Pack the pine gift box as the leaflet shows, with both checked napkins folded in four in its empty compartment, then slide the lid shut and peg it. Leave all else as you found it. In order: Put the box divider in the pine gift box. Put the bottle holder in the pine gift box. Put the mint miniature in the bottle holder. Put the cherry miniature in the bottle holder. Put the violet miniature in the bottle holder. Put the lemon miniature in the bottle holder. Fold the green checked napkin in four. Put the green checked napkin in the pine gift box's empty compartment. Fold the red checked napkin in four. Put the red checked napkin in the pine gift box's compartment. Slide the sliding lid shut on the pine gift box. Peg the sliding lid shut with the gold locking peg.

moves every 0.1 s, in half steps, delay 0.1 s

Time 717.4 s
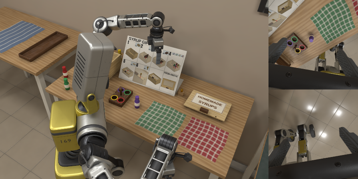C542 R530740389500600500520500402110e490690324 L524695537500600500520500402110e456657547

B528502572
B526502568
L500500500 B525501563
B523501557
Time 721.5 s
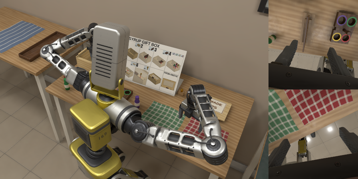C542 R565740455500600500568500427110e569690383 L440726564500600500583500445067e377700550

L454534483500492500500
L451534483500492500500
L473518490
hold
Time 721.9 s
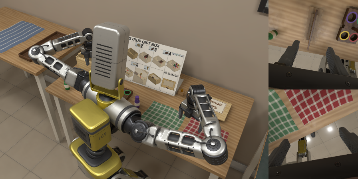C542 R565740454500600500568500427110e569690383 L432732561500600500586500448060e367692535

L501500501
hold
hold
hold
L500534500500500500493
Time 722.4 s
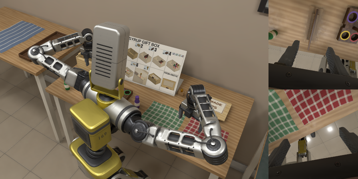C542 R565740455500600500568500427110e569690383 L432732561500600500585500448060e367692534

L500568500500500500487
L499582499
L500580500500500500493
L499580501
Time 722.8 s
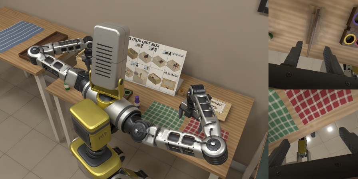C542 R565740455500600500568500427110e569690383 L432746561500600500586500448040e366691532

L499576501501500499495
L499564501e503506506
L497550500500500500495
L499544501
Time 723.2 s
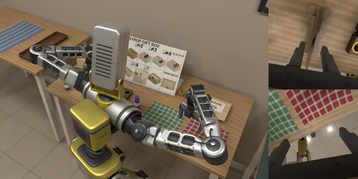C542 R565740455500600500568500427110e569691383 L431762562500600500585500448030e367691533

L499542501
L500526500
L500508500
hold
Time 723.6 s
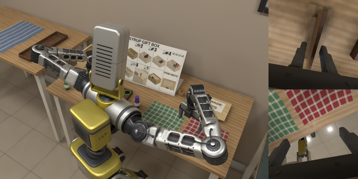C542 R565740455500600500568500427110e569691383 L431769562500600500586500448030e368691536

hold
L500500500500500500470
hold
hold
hold
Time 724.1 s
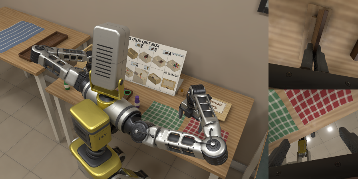C542 R565740455500600500568500427110e569691383 L431769562500600500586500448005e368691536

hold
hold
L500482500
L499464499
L500456497
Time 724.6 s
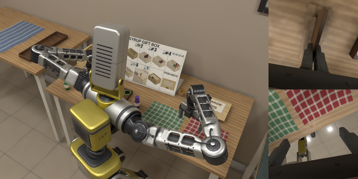C542 R565740455500600500568500427110e569691383 L431766562500600500586500448005e368691535

L500456500
L500446508
L502434517
L505430520e500512508
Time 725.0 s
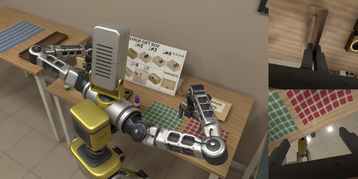C542 R565740455500600500568500427110e569691383 L431755563500600500586500448005e366690532

L504432524
L503440538
L504452554500498500500
L506460561
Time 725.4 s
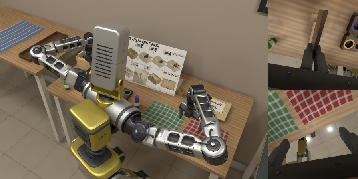C542 R565740455500600500568500427110e569691383 L432741570500600500586500448005e368693536

L504464565
L506480572
L508496581
L508504584
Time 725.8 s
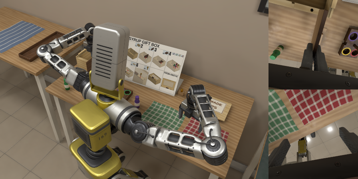C542 R565740455500600500568500427110e569691383 L433735587500600499586499449005e376700549

L507504585
L507504585e554550551
Re500496500 L508504584e558540547
L510504579e556522541
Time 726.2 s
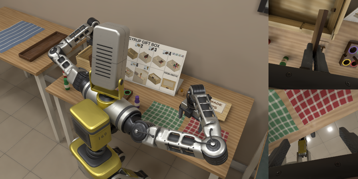C542 R565740455500600500568500427110e569691383 L435736603500600499586499449005e384708558

Re499496501 L510502574e554506534
L509506564
L506508550e532500519
L505512543
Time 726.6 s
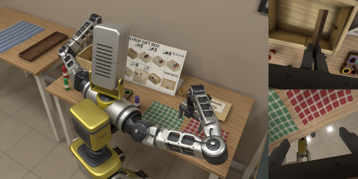C542 R565740455500600500568500427110e569690383 L436737618500600499586499449005e395711566

L503510541
L502508528
L501504513
hold
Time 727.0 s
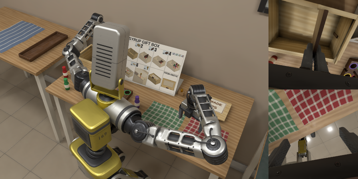C542 R565740455500600500568500427110e569690383 L437739625500600499586500449005e401712568

hold
L496504501500498500500
L494506503
hold
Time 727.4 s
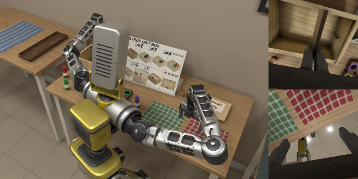C542 R565740455500600500568500427110e569690383 L437740625500600500586500450005e401712568

hold
L500500500
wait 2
L500504500
L500506500
L500508500
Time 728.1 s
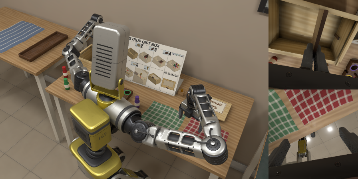C542 R565740455500600500568500427110e569690383 L436741625500600500586500450005e401712568

L500508500
L499508499
L499506499
L500504500
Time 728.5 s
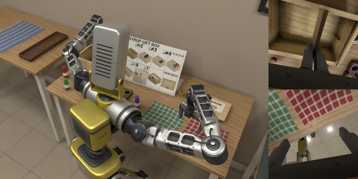C542 R565740455500600500568500427110e569690383 L436742625500600500586500449005e400712568

hold
hold
hold
L500504500
L500510500
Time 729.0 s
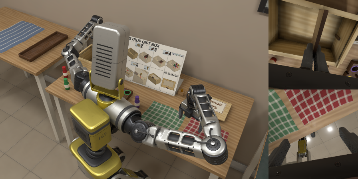C542 R565740455500600500568500427110e569690383 L436743625500600500586500450005e400712568

L500512500
L499512501
L499512501
L497512500
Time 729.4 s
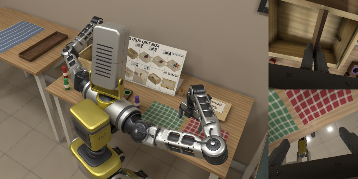C542 R565740455500600500568500427110e569690383 L436745625500600500586500449005e400713568

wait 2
L500500500
hold
L500502500
L499512501
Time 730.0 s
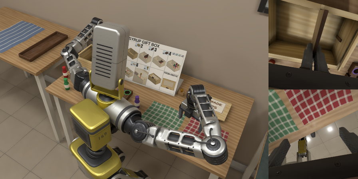C542 R565740455500600500568500427110e569690383 L436747625500600500586500449005e399713567

L499524501
L500530500
L500530500
L499528501
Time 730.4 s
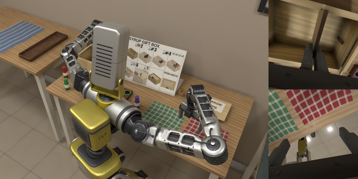C542 R565740455500600500568500427110e569690383 L436752625500600500586500449005e398714567

L497528500
L499528499
L500528500
L501528501
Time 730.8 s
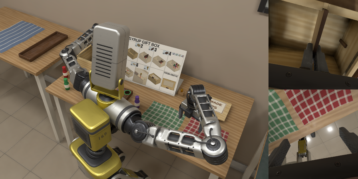C542 R565740455500600500568500427110e569690383 L436758625500600500586500449005e397715566

L500530500
L500530500
L500526500
L500516500
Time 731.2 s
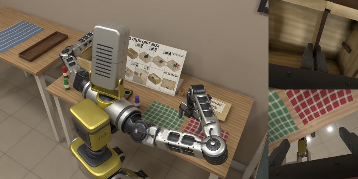C542 R565740455500600500568500427110e569690383 L437765625500600500586500449005e397717566

hold
hold
hold
L500504500
L500510500
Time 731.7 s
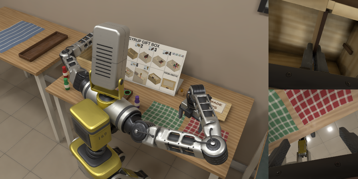C542 R565740455500600500568500427110e569690383 L436766625500600500586500449005e396717566

L500514500
L500512500
L500508500
hold
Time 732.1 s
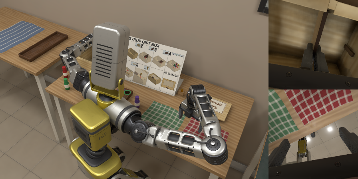C542 R565740454500600500568500427110e569690383 L437768625500600500586500450005e396717566

hold
L500504500500500500525
L500502500
hold
hold
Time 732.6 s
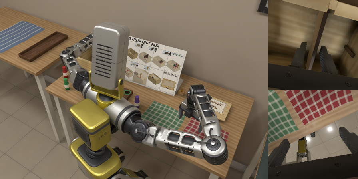C542 R565740455500600500568500427110e569690383 L436768625500600500586500450030e396718566

hold
hold
L499458501
L499416499500504500507
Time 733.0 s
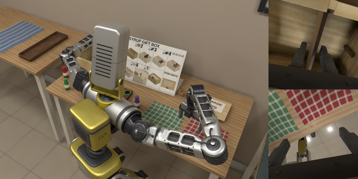C542 R565740455500600500568500427110e569690383 L436768625500600499586500450030e396717566

L506408486500516500500
L515424475500528500504
L519452465500534500500
L519480457500534500500
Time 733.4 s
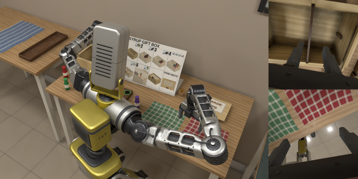C542 R565740455500600500568500427110e569690383 L438749622500600500578500437041e397714566

L521496450500534500500
L524500444500534500500
L527500438500534500500
L528500431499536501503
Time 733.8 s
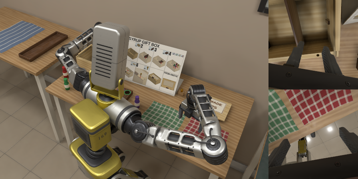C542 R565740455500600500568500427110e569690383 L443748610500600501559501420041e392713564

L530502427497536500500
L533504424499534499500
L534502423499534499500
L534500423500534500503
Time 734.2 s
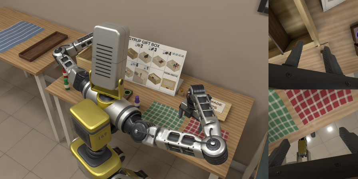C542 R565740455500600500568500427110e569690383 L450748594500600501536501407044e388711561

L534500423499534501500
L537500423497534500500
L537500426499534499500e514500512
L536500427499534499500
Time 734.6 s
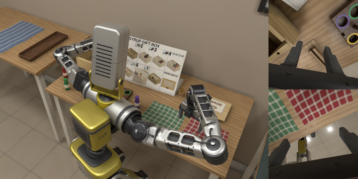C542 R565740455500600500568500427110e569690383 L458748577500600500511500401047e389712562

L534500431500534500500
L534500434500534500503
L534502437499534499500
L534506440497534500500
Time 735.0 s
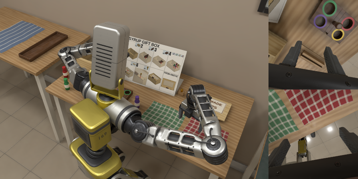C542 R565740455500600500568500427110e569690383 L465748562500600501485501401050e395714565

L532520447499534501500
L532532453500534500500
L526538458500530500500
L521534466500524500500e527514508
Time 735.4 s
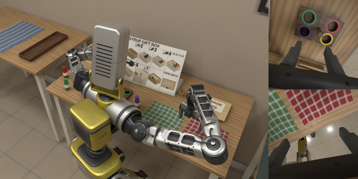C542 R565740455500600500568500427110e569690383 L473755550500600500458500409050e407719570

L513520482499514499500
L506506494
hold
L500500500500500500500
L500502500500500500495
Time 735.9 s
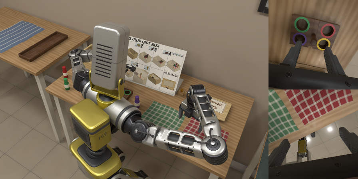C542 R565740455500600500568500427110e569690383 L475757547500600500452500412050e408720570

L499516501
L497532500500500500494
L497540500
L499542501500500500492
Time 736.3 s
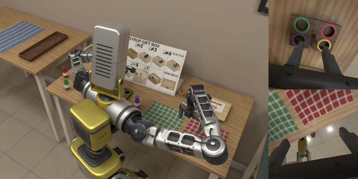C542 R565740455500600500568500427110e569690383 L474762547500600500452500412040e407722569

L499548501
L500550500
L500532500
hold
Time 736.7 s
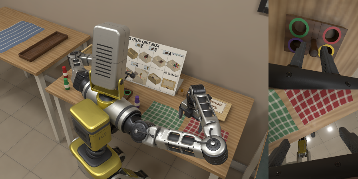C542 R565740455500600500568500427110e569690383 L474771548500600500452500412032e406724568

L500500500
L500500500500500500468
hold
hold
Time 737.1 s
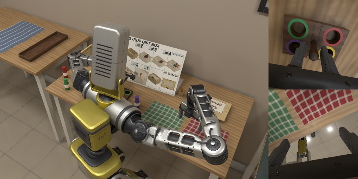C542 R565740455500600500568500427110e569690383 L474772548500600500452500412024e405725568

hold
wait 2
L500460503
L500424503500496500500
L500426500500484500500
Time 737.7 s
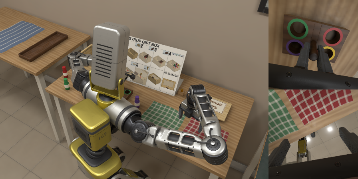C542 R565740455500600500568500427110e569690383 L474769548500600500452500412017e406724569

L499446501500470500500
L497456506500464500500
L496462507500464500500
L496466507500466500500
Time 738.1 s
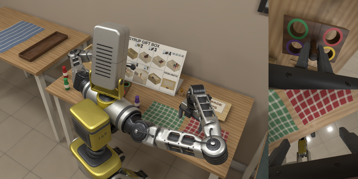C542 R565740455500600500568500427110e569690383 L474756548500600500469500405017e407720570

L497470511500466500500
L495474513500464500500
L494476514500464500500
L493480515500464500500
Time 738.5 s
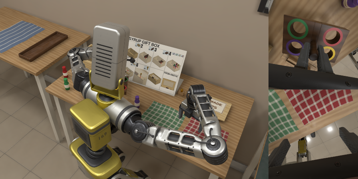C542 R565740455500600500568500427110e569690383 L473749551500600500496500400017e407718570

L491482517500466500500
L491484517500466500500
L493486518500464500500
L492488521500464500500
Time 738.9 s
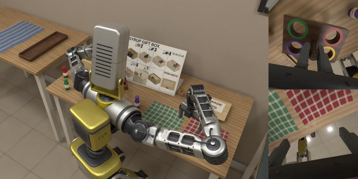C542 R565740455500600500568500427110e569690383 L471746554500600500522500403017e405716570

L491490522500466500500
L490490524500466500500
L488488525501466501500
L488488528501464501500
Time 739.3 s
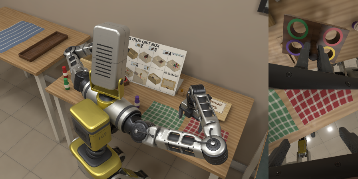C542 R565740455500600500568500427110e569690383 L469743559500600500548500412017e402715569

L488490531500464500500
L487490535500466500500
L486492538500466500500
L485492539501464499500
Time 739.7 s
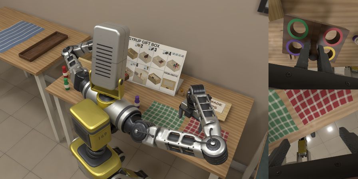C542 R565740455500600500568500427110e569690383 L466741566500600500569500428017e400713568

L485492539501464499500
L485492539500466500500
L485494539500466500500
L482494539500464500500
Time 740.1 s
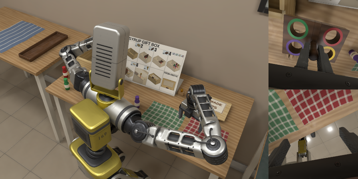C542 R565740455500600500568500427110e569690383 L463740574500600500586500449017e397713566

L482494539500464500500
L482494539501466501500
L485496539501466501500
L485496539500464500500
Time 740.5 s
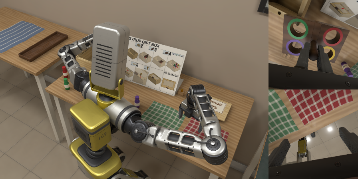C542 R565740455500600500568500427110e569690383 L459739583500600500597500474017e395712565

L486496538500464500500
L485496536500466500500
L488498537501466499500
L488498537501464499500
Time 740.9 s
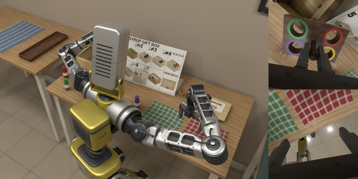C542 R565740455500600500568500427110e569690383 L456738592500600499600500501017e395712565

L489498538501464501500e504494504
L488498539501466501500
L485498539500466500500
L484498538500466500500
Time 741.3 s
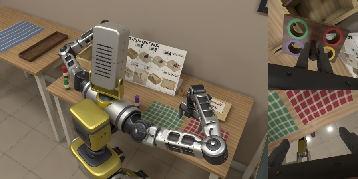C542 R565740455500600500568500427110e569690383 L453738600500600500596500527017e396711566

L486498538500464500500
L486498538500464500500
L488500537501466499500
L491500534503466500500
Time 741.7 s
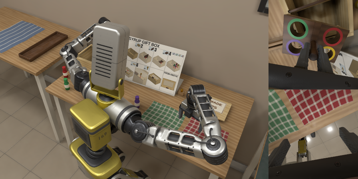C542 R565740455500600500568500427110e569690383 L450738608500600499585500552017e398711567

L492500532501464501500
L492500527500464500500
L492502521500466500500
L494512517500466500500
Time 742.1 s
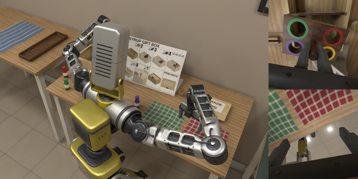C542 R565740455500600500568500427110e569690383 L448738615500600500568500573017e401712568

L497520511500468500500
L498514507500480500500
hold
hold
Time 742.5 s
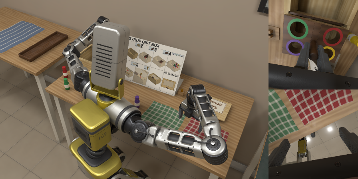C542 R565740455500600500568500427110e569690383 L447741618500600500551500586017e402713569

hold
L501500499500500500500
hold
L503500497
L506502497
